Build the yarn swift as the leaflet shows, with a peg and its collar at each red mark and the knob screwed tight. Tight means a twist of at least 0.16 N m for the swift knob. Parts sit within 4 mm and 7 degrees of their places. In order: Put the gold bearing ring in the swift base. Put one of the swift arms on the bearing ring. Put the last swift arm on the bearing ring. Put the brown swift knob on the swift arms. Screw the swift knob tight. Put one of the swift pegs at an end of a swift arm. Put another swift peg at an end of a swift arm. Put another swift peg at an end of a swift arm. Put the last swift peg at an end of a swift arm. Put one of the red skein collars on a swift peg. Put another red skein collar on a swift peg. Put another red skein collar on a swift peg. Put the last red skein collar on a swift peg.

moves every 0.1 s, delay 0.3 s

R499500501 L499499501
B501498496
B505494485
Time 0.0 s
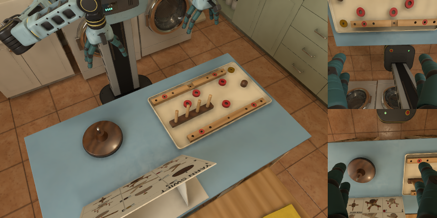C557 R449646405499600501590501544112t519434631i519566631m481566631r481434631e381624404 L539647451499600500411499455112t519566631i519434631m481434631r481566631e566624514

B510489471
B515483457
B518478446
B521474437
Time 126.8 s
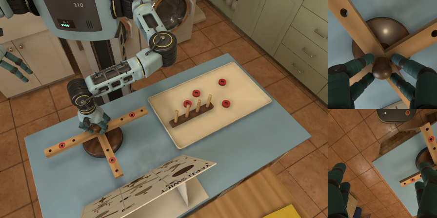C557 R369646383500600501600501492112t519434631i519566631m481566631r481434631e310624416 L438697358501600500600499502025t519521630i519479631m481479631r481521631e502632399

L501499501500425501500e500502500
L501499501499425500500
L501499501500426500500
L500500501500426500500e498500499
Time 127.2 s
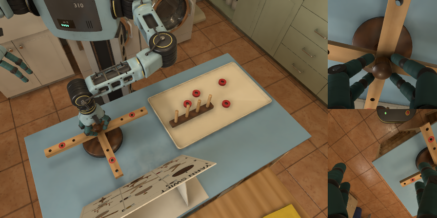C557 R369646383500600501600501492112t519434631i519566631m481566631r481434631e310624416 L438697358500600501559499580025t519521630i519479631m481479631r481521631e502633399

L500500501500426500500
L500499501500426500500
L500499502499426500500e500500500
L500499502499426500500
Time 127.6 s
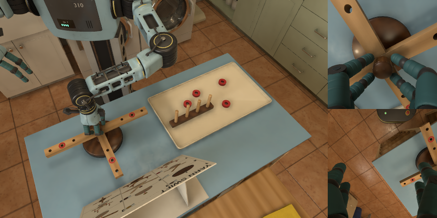C557 R369646383500600501600501492112t519434631i519566631m481566631r481434631e310624416 L438697358500600501482499598025t519521630i519479631m481479631r481521631e502633399

L500499501500426500500
L500499501500426500500e498501499
L500500501500429500500
L500500501500448500500
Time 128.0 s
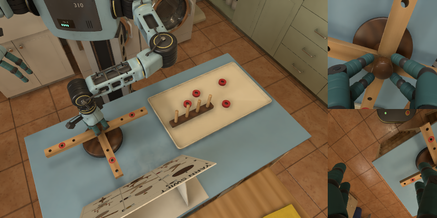C557 R369646383500600501600501492112t519434631i519566631m481566631r481434631e310624416 L438697358499600500416500554025t519521630i519479631m481479631r481521631e502633399

hold
hold
hold
hold
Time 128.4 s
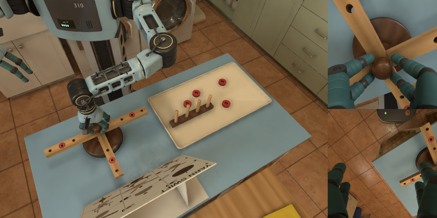C557 R369646383500600501600501492112t519434631i519566631m481566631r481434631e310624416 L438697358499600500401499487025t519521630i519479631m481479631r481521631e502634399

hold
Lt500496500i500504500m500504500r500495500
hold
Li500504500m500504500
Lt500496500i500504500m500504500r500495500
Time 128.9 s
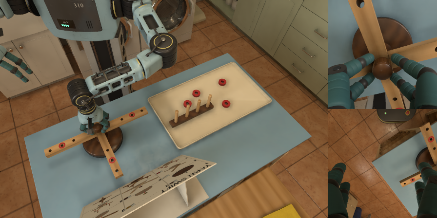C557 R369646383500600501600501492112t519434631i519566631m481566631r481434631e310624416 L438697358499600500402499481024t519520630i519480631m481480631r481520631e502634399

Li500504500m500504500r500495500
Lt500496500i500504500m500504500
Lt500496500i500504500m500504500r500495500
Li500504501m500504501r500501500
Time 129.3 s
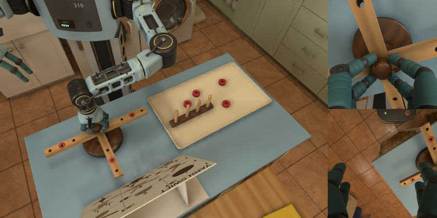C557 R369646383500600501600501492112t519434631i519566631m481566631r481434631e310624416 L438697358499600500402499481016t519516630i519484631m481484631r481515631e502634399

Lt500501500i500504500m500499500
Lt500498499i500504498m500504498r500495498
Lt500494497i500510495m500511495r500487495
Lt500491497i500512494m500514494r500484494
L500499501500503500500
L500498501499519500500i500511495
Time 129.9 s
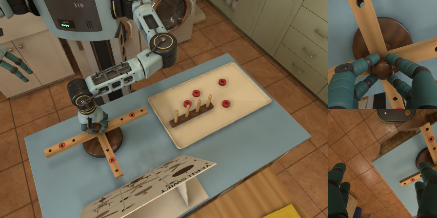C557 R369646383500600501600501492112t519434631i519566631m481566631r481434631e310624416 L438697358499600500402499481009t519513631i519488631m481486631r481514631e502634399

L500498501499539500500r500486494
L500499501500554500500t499495498i500512495m500511495e498498499
L501499501500561500500i500513494m500512494r500485493
L500499501500563500500t499493497i500515493m500514493r500483492
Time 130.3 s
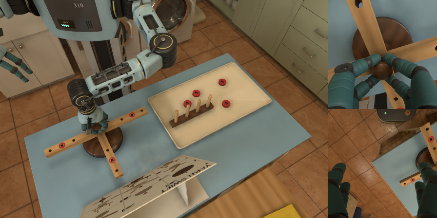C557 R369646383500600501600501492112t519434631i519566631m481566631r481434631e310624416 L437697358499600500400499491003t519509629i519490630m481490630r481510631e502634399

L500499501500564500500t499492496i500516492m500516492r500482491e500497500
L500499501500565500500m500515493
L500498501500565500500
L500498501500565500500
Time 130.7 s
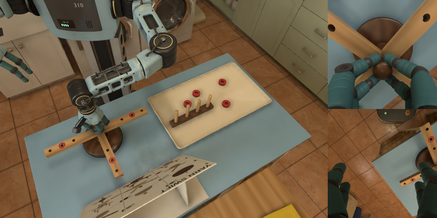C557 R369646383500600501600501492112t519434631i519566631m481566631r481434631e310624416 L437697358499600500416499554002t519509629i519491630m481490629r481510630e502633399

L501498501500565500500e500498500
L501498501500565500500
L501498501500565500500
L501498501500565500500
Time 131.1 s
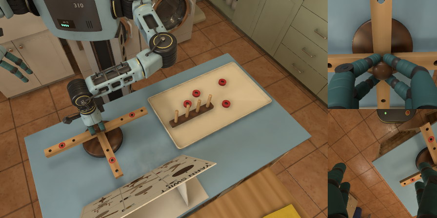C557 R369646383500600501600501492112t519434631i519566631m481566631r481434631e310624416 L437697358500600501463499593001t519508629i519491630m481491629r481510630e502633399

L501498501500565500500e500498500
L501498501500565500500
L501498501500562500500
L501498501500545500500
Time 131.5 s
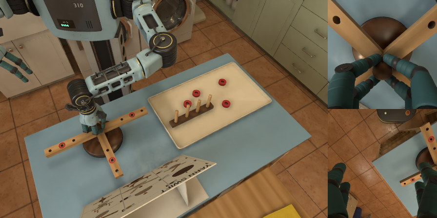C557 R369646383500600501600501492112t519434631i519566631m481566631r481434631e310624416 L438697358500600501533499594001t519508629i519491630m481491629r481510630e502633399

L501498501500526500500
hold
hold
hold
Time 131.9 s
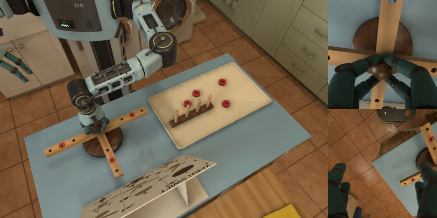C557 R369646383500600501600501492112t519434631i519566631m481566631r481434631e310624416 L438697358501600501586499551001t519508629i519491630m481491629r481510630e502633399

hold
L501499501500519500500
L501499501500539500500e500497500
L501499501500555500500
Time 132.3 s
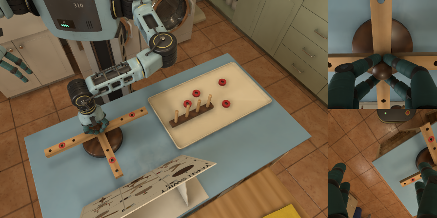C557 R369646383500600501600501492112t519434631i519566631m481566631r481434631e310624416 L438697358501600501589499545001t519508629i519491630m481491629r481510630e502633399

L501499501500562500500
L501499501500564500500
L500499501500565500500e498498499
L500499501500565500500
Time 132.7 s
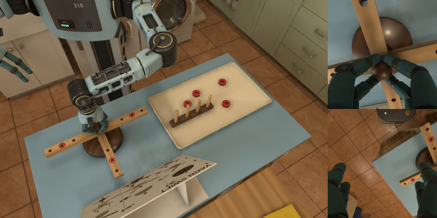C557 R369646383500600501600501492112t519434631i519566631m481566631r481434631e310624416 L438697358501600500599499515001t519508629i519491630m481491629r481509630e502632399

L501499501500565500500
L501499501500565500500
L501499501499565500500e500498500
L501499501499565500500
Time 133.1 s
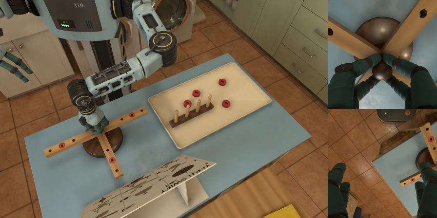C557 R369646383500600501600501492112t519434631i519566631m481566631r481434631e310624416 L438697358501600500580500440001t519508629i519491630m481491629r481509630e502632399

L501499501499565500500
L501499501500565500500
L501499501500565499500
L501499501500565500500e497498498
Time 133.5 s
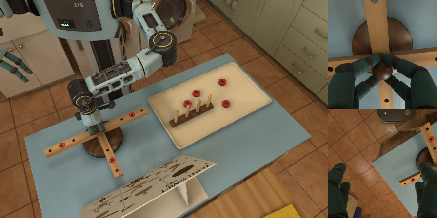C557 R369646383500600501600500492112t519434631i519566631m481566631r481434631e310624416 L438697358500600499529499404001t519508629i519491630m481491629r481509630e502632399

L501499501499561500500
L501499501499545500500
hold
L501499501500511500500
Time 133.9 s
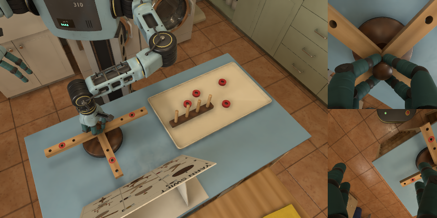C557 R369646383500600501600501492112t519434631i519566631m481566631r481434631e310624416 L438697358500600499451499413001t519508629i519491630m481491629r481509630e502632399

hold
hold
hold
hold
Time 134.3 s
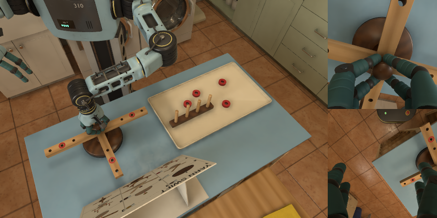C557 R369646383500600501600501492112t519434631i519566631m481566631r481434631e310624416 L438697358500600499427499431001t519508629i519491630m481491629r481510630e502632399

Lt499498499i500509496m500509496r500489495
Lt499506501i500498499m500497500r500501499
Lt500511502i500490501m500490501r500510500
Lt500511502i500488502m500488502r500511501
Lt500510502i500488502m500488502r500511501
Lt500504501i500494501m500494501r500506501
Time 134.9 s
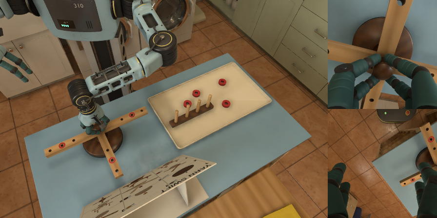C557 R369646383500600501600501492112t519434631i519566631m481566631r481434631e310624416 L438697358500600499427499432005t519511629i519490630m481489630r481511630e502632399

Lt500501500i500498500m500498500r500502500
L500499501500496500500i500501500m500501500r500499500
L500499501500477500500
L500499501500456500500t500499500
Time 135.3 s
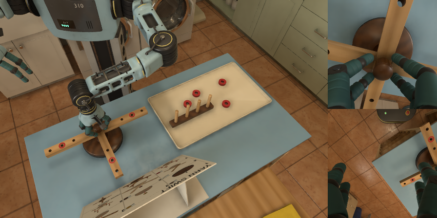C557 R369646383500600501600501492112t519434631i519566631m481566631r481434631e310624416 L438697358500600499427499432027t519522632i519478631m481478631r481522631e502632399

L500500501500439500500e498500499
L500500501500430500500
L500500502500427500500
L500500502500426500500
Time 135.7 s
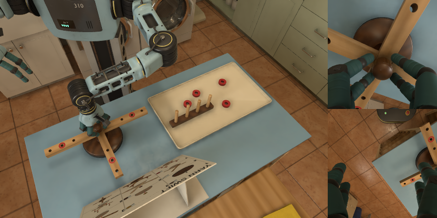C557 R369646383500600501600501492112t519434631i519566631m481566631r481434631e310624416 L438697358500600499457499410025t519521631i519479631m481479631r481521631e502632399

L500500502500426500500e498501499
L500499501500426500500
L500499501500426500500
L500499501500426500500e498500499
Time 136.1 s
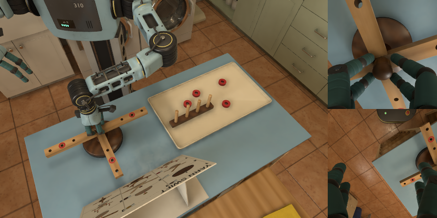C557 R369646383500600501600501492112t519434631i519566631m481566631r481434631e310624416 L438697358500600499526499403025t519520631i519480631m481479631r481520631e502632399

L500499501500426500500
L501499500500426500500
L501499500500426500500e500499500
L501499501500426501500
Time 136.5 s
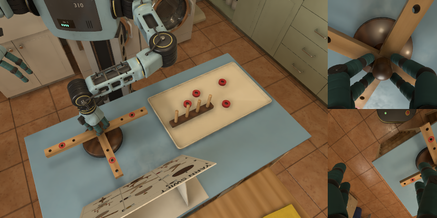C557 R369646383500600501600501492112t519434631i519566631m481566631r481434631e310624416 L438697358501600500592499462025t519520631i519480631m481479631r481520631e502632399

L500499501499426501500
L500499502500426500500
L500500501500426500500e498500499
L500500501500425500500
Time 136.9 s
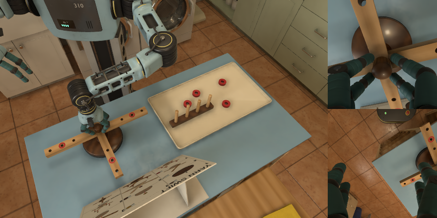C557 R369646383500600501600501492112t519434631i519566631m481566631r481434631e310624416 L438697358501600500595499532025t519520631i519480631m481479631r481520631e502632399

L500500501500426500500
L500499501500426500500
L500499501499426500500e501501501
L500499501499426500500
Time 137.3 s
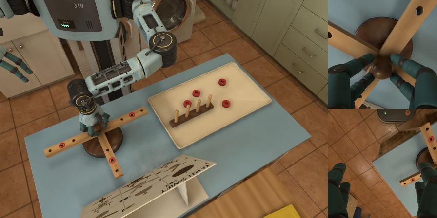C557 R369646383500600501600501492112t519434631i519566631m481566631r481434631e310624416 L438697358500600501532499595025t519520631i519480631m481479631r481520631e502633399

L501500501499426500500
L501500501500426501500e500502500
L501499501500426501500
L500499501500425500500
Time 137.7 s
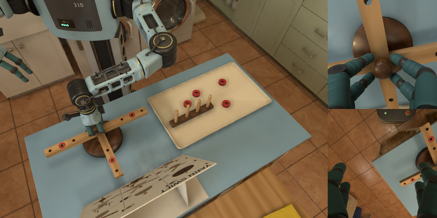C557 R369646383500600501600501492112t519434631i519566631m481566631r481434631e310624416 L437697358500600500462500593025t519520631i519480631m481479631r481520631e502633399

L500499501500425500500e498501499
L500500501500429500500
L500499501500449500500
L500499501500471500500
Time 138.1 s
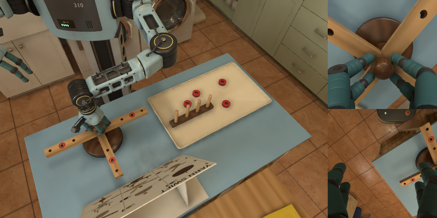C557 R369646383500600501600501492112t519434631i519566631m481566631r481434631e310624416 L438697358499600500403499526025t519520631i519480631m481479631r481520631e502634399

hold
hold
hold
hold
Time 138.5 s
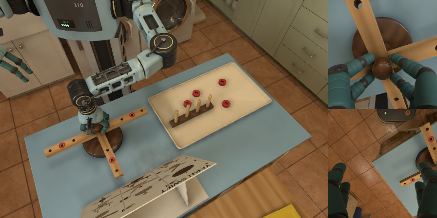C557 R369646383500600501600501492112t519434631i519566631m481566631r481434631e310624416 L438697358499600500402499482025t519520631i519480631m481479631r481520631e502634399

Lt500494500i500506500m500506500r500495500
hold
Li500506500r500495500
Lt500494500i500506500m500506500r500495500
Lt500494500i500506500m500506500r500495500
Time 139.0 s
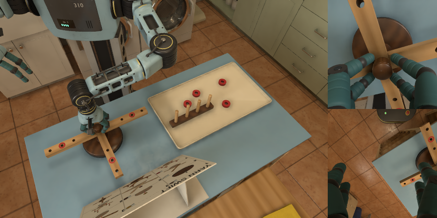C557 R369646383500600501600501492112t519434631i519566631m481566631r481434631e310624416 L438697358499600500402499481023t519519631i519480631m481480631r481520631e502634399

Lt500494500i500506500m500506500r500495500
Lt500494500i500506500m500500499r500499500
Lt500493499i500501499
Lt500496498i500507497m500508497r500493498
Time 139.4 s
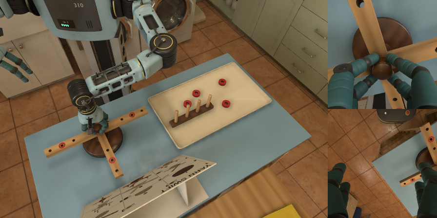C557 R369646383500600501600501492112t519434631i519566631m481566631r481434631e310624416 L438697358499600500402499481007t519511632i519488632m481487632r481514631e502634399

Lt499492495i500513493m500516494r500486494
L501500502500503500500t499492495i500516493m500518493r500484493
L501499501499519500500
L500499501499539500500e500497500
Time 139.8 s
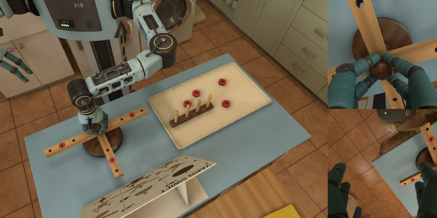C557 R369646383500600501600501492112t519434631i519566631m481566631r481434631e310624416 L438697358499600500402499481001t519508631i519490631m481488631r481512631e502634399

L500499501500554500500t499492496
L500499501500561500500t499491496i500515493m500516493r500484493
L501499501500563500500t499490496i500517492m500518492r500483492
L501499502500564500500t499489494i500519490m500519490r500481490e500499500
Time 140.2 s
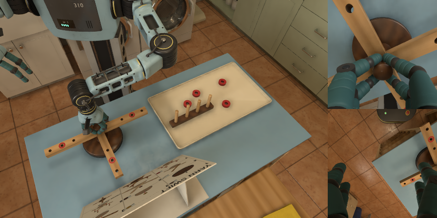C557 R369646383500600501600501492112t519434631i519566631m481566631r481434631e310624416 L438697358499600500400499505000t519507630i519492631m481490631r481511631e502634399

L501499502500565500500
L500499502500565500500r500481491
L500499502500565500500t499489495m500518491e500497500
L500498502500565500500
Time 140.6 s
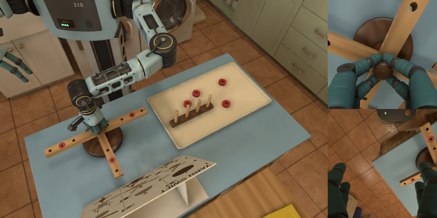C557 R369646383500600501600501492112t519434631i519566631m481566631r481434631e310624416 L437697358500600500433499574000t519507630i519492631m481491630r481511631e502634399

L501499502500565500500
L501499502500565500500
L501499502500565500500e500499500
L501499502500565500500
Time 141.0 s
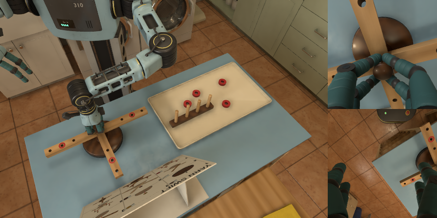C557 R369646383500600501600501492112t519434631i519566631m481566631r481434631e310624416 L437697358500600501489499599000t520507630i519492631m481491630r481511631e502633399

L501499502500565500500
L501499502500562500500
L501499502500545500500
L502499501500526500500
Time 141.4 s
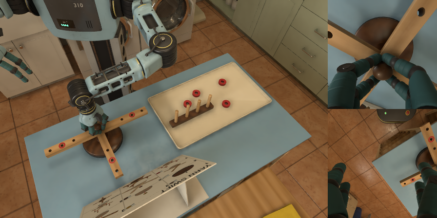C557 R369646383500600501600500492112t519434631i519566631m481566631r481434631e310624416 L437697358500600500564500577000t520506630i519492631m481491630r481511631e502633399

Le499496499
Re500500500
hold
hold
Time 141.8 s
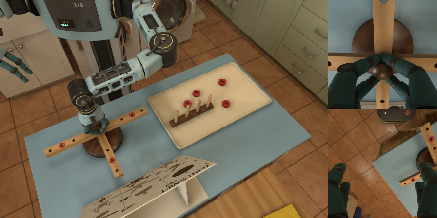C557 R369646383500600501600501492112t519434631i519566631m481566631r481434631e310624416 L438697358500600500588500547000t520506630i519492631m481491630r481511631e502633399

hold
L501499501500519500500
L501499501500539500500
L501499501500555500500
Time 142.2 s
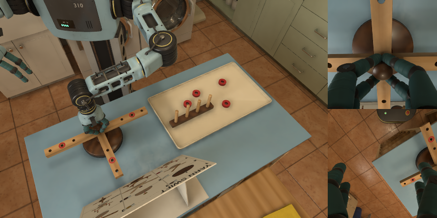C557 R369646383500600501600500492112t519434631i519566631m481566631r481434631e310624416 L438697358500600500589500545000t520506630i519492631m481491630r481511631e502632399

L501499501500561499500
L501499501500564499500
L501499501500565499500
L502499501500565500500e500499500
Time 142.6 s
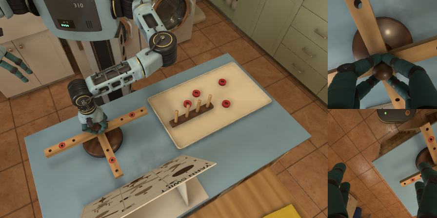C557 R369646383500600501600501492112t519434631i519566631m481566631r481434631e310624416 L438697358500600500600500506000t520506630i519492631m481491630r481511631e502632399

L502499500500565500500
L502499500500565500500
L501499500500565500500
L501499500500565500500e498499499
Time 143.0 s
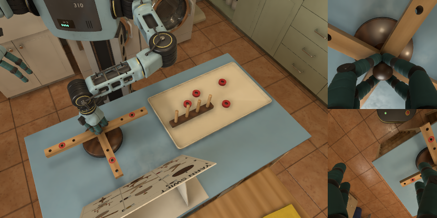C557 R369646383500600501600500492112t519434631i519566631m481566631r481434631e310624416 L438697358501600500574499433000t520506630i519492631m481491630r481511631e502632399

L501499500499565500500
L501499500499565500500
L501499500499565500500e500497500
L501499501500565500500
